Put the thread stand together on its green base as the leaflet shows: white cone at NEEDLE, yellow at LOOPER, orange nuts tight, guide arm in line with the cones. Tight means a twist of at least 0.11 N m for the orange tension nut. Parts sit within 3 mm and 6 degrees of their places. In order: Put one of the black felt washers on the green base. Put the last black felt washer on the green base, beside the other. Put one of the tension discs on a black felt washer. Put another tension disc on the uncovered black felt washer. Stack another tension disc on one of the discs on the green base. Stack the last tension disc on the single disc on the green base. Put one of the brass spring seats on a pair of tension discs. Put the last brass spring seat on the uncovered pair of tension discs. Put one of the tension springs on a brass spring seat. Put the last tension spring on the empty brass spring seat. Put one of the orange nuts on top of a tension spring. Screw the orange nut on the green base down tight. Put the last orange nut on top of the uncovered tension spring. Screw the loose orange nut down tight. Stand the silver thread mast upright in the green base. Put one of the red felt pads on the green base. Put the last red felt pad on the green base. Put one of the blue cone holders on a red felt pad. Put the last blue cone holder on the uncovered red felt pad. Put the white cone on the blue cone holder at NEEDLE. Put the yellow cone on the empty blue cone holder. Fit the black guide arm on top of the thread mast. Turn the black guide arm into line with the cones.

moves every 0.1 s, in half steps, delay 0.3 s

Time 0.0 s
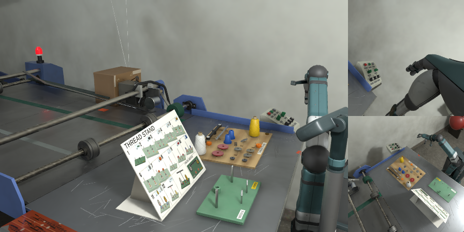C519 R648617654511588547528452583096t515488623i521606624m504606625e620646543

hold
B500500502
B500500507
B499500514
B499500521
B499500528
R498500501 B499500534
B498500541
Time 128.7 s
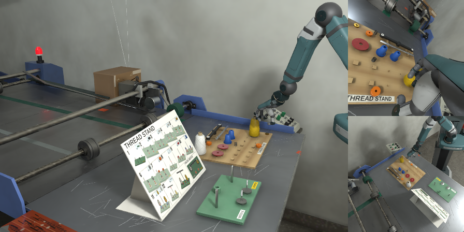C519 R609661679500600500445501584028t516517607i516576607m506544574e649530622

R544518606502518499500
R541534601500516500500
R534556584502512499500
R524582552502506499500
R513592526502504499500
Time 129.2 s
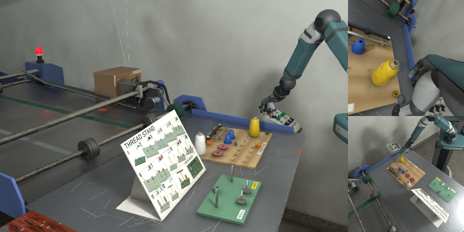C519 R619664706500600500460500592028t516517607i516576607m506544574e654537634

R506582509
R502558501
R501528498
hold
hold
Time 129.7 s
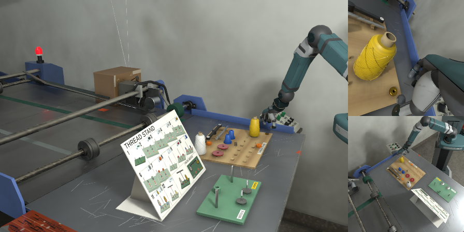C519 R623683716500600499465501594028t516517607i516576607m506544574e653554647

hold
R498516501t501506499i501495500
R498532501
R498536501500500500500
R498528501i500496500
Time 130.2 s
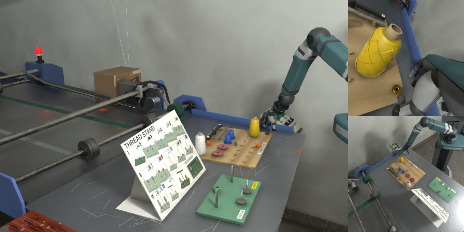C519 R623685716500600500465500594028t516517607i516576607m506544574e653557649

R500516500
hold
R500500500t500501500i501497499
Rt500506499i501492498m500500497
Rt500507498i501491497
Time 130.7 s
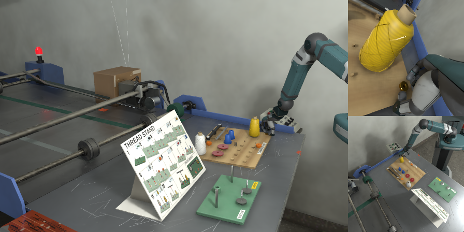C519 R623692716500600500465500594019t517523606i517569607m506544574e652562651

Rt500503500i500496501m500500501
Rt501502501i500497502
hold
Rt500503501i500496501
Rt500502500i500499500
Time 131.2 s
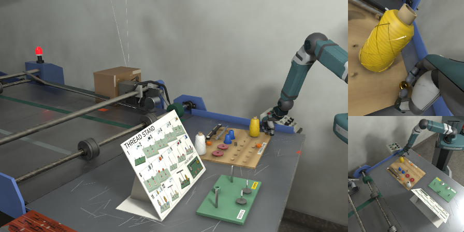C519 R623692716500600500465500594009t517528605i518562606m506544572e652562651

Ri500498499m500500499
Rt501503498i501496497m500500497
Rt500503498
Rt500504498i501495498m500500497
Rm500500497
Rm500500497
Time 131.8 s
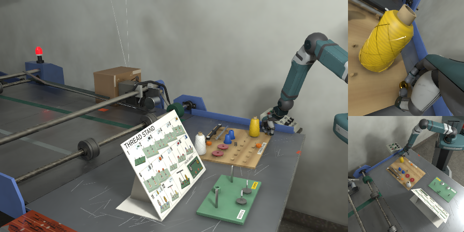C519 R623692716500600500465500594007t518530606i518561608m506544573e652562651

Rm500500497
R500500500
R500494500m500500497
R500486500
R500472500
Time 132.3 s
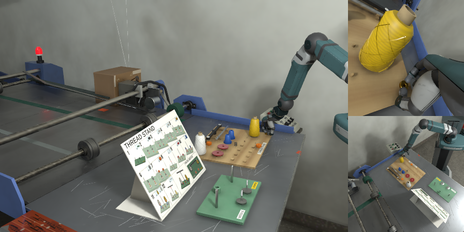C519 R623692716500600500465500594006t518531606i518561608m507544568e652562651

R498458494m500500497
R493438481500496500500
R484426463500494500500
R477424442500492500500
R470432423500488500500
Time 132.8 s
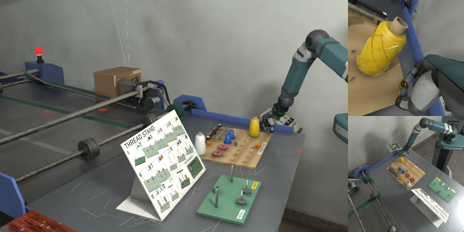C519 R623687716500600500465500594006t518531607i518561608m507544565e652558649

R464446410498486499500
R460458403498484499500
R457468400498482501500
R456474396500482500500
R456480394498480501500
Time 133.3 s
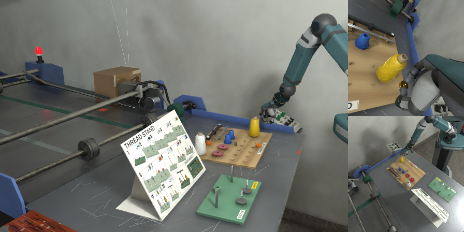C519 R617669700500600501457499590006t518531607i518561608m507544563e652540636

R455484392498478501500
R453490392498476501500
R453492392498476501500
R453494392498474501500
R453496390498474501500
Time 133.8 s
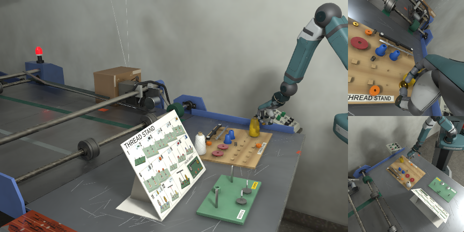C519 R607662674500600501442500581006t518531607i518561608m507544563e649530621

R453498390498472501500
R453498390498472501500
R452498388498470501500
R454500388498468501500
R452498388498468501500
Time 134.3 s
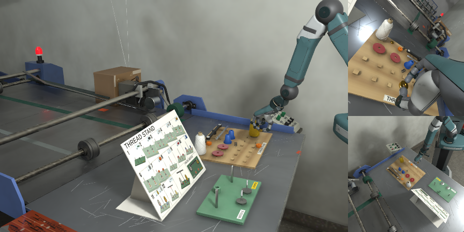C519 R597661647500600500425500566006t518531606i518561608m507544563e644526609

R452498388498468501500
R454498386498468501500
R454498386498468501500
R454498386498468501500
R454498386499468502500
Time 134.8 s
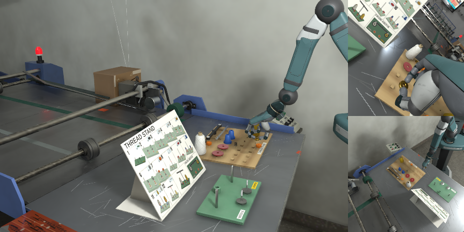C519 R586660620501600501410500543006t518531606i518561608m507544563e640524598

R454498386499468502500
R456498386498470501500
R456498386498470501500
R456500386498472501500
R456504386498472501500
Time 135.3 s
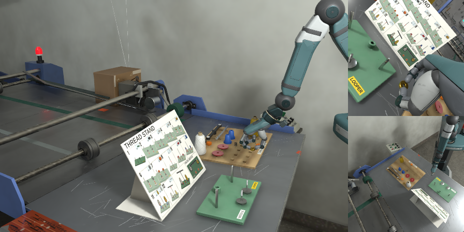C519 R575660593500600501401500516006t518531606i518561608m507544563e635525586

R458508387498474501500
R458516387498476501500
R459526391498478501500
R465544406498480501500
R472558425500484500500
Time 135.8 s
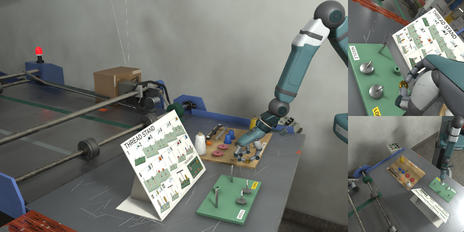C519 R565660565500600501400500491006t518531606i518561608m507544563e630528574

R483558453
R491548475
R499528490499500502500
R501512496
hold
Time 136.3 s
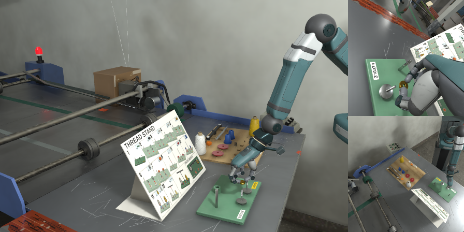C519 R557671545501600501403501476006t518531606i518561608m507544563e620538564

R500500500500500500500
hold
hold
R502500499503494503500
R502500499506490509500
R502502499507488511500
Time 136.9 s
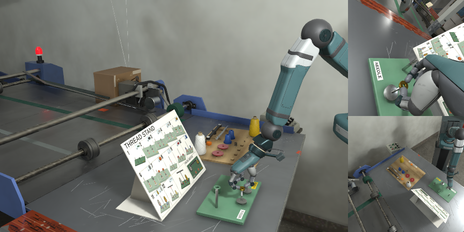C519 R557675544500600500403500476006t518531606i518561608m507544563e617541563

R501502502507488511500
R501502502507488513500
R502500501507488511500
R502502499504492507500
R500506500
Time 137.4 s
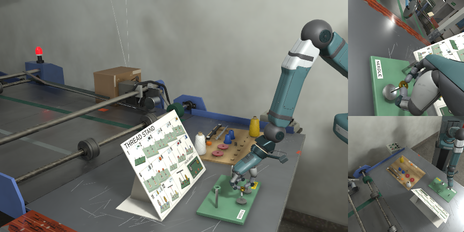C519 R557675544492600505406494467006t518531606i518561608m507544563e617542562

R500510500
R500508500
R500504500
R500502500
hold
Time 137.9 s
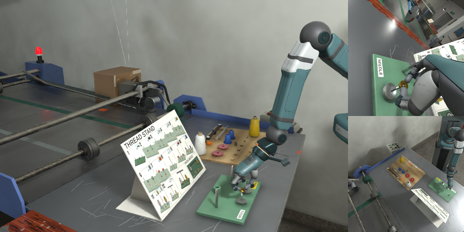C519 R557676544487599507408491462006t518531606i518561608m507544563e616543562

hold
R502508501498504499500
R503518503493508498500
R503522503491510496500t499502499i501493497m500501500
R502520501491512496500
R502520501491512496500
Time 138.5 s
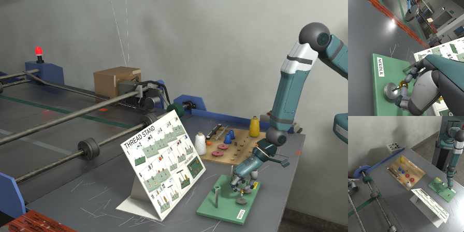C519 R557678544488599506407491464006t518532606i518561609m507544563e615544562

R503520503491512498500
R503524503493508498500
R502528501496504499500
R502520501
hold
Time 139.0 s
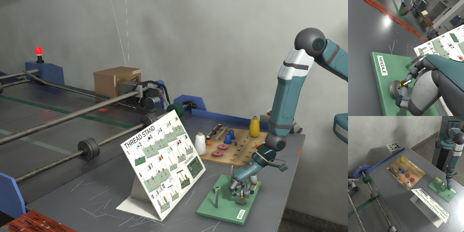C519 R557683544491600499404491474006t518532606i518561609m507545563e612548562

R502504501500500500500
hold
R500500500
hold
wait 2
R500500500
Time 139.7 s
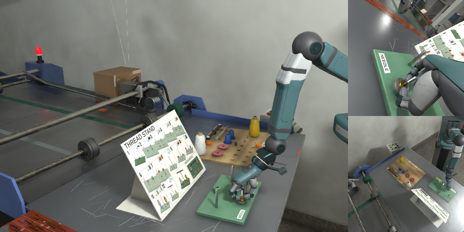C519 R557686544491600498403491476006t517532606i518561609m507545563e610551561

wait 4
Rt500501499i501497498
Rt500499500i500501500
Rt500497501i500503500
Rt499495500i499505500
Rt500494500i499507500m500499503
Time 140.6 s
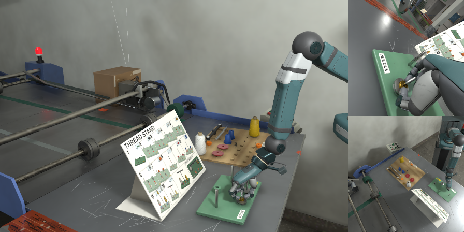C519 R557686544491600498403491476006t517532606i518561609m507545563e610551561

Rt500496500m500499507
Rt500498500i500503499m500498508
Rm500499507
R500482500m500500505
R502456501
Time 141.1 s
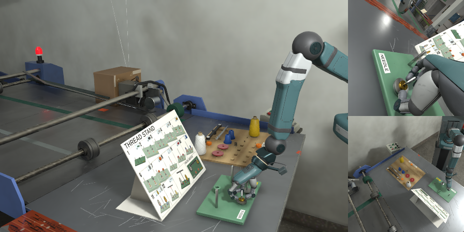C519 R557686544491600498403491476016t517525607i517568609m507544567e610551561

R500430515500504500500
R495418535499508498500
R489424561499514498500
R483440585501518498500
R480458598501522498500
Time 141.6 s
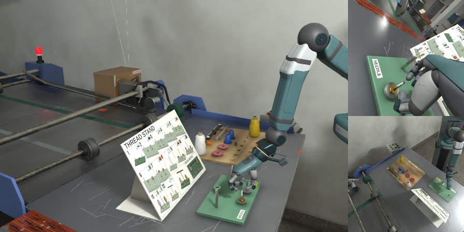C519 R557676546491600498403491477016t517525606i517569608m507543574e614544563

R478468605501524498500
R477478609501524498500
R477484611501524498500
R478488613501524498500
R478488613499524498500
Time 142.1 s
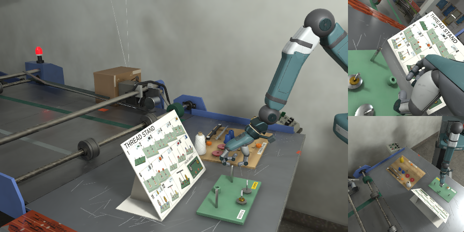C519 R552663568493600499400493495016t517525606i517569608m507543574e623534574

R480490613499524498500
R480490613501522498500
R480492615501520498500
R478492615501520498500
R478492613500520500500
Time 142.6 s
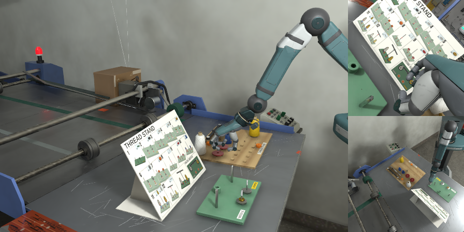C519 R546660596495600500402495517016t517525606i517569608m507543574e623533586

R480494613500520500500
R482498612499518498500
R480500615499518498500
R480504613499518498500
R482510612499516498500
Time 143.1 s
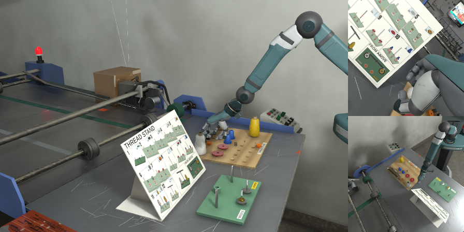C519 R540658624497600501406497534016t517525606i517569608m507543574e622537598

R481516610500514500500
R481524608500514500500
R482536604500514500500
R484552595500512500500
R487568578500508500500
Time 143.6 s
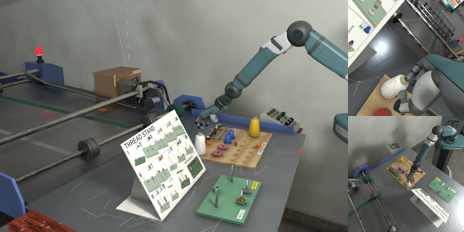C519 R534660652499600500412499548016t517525606i517569608m507543574e619546610

R489582554500506500500
R496584532
R499574513
R501548502
R500522500
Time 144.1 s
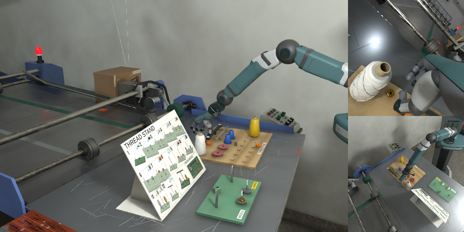C519 R530677672501600499417501555016t517525606i517569608m507543574e613565622

hold
hold
R502502499500500500500
R500516500
R498530499
R498534499
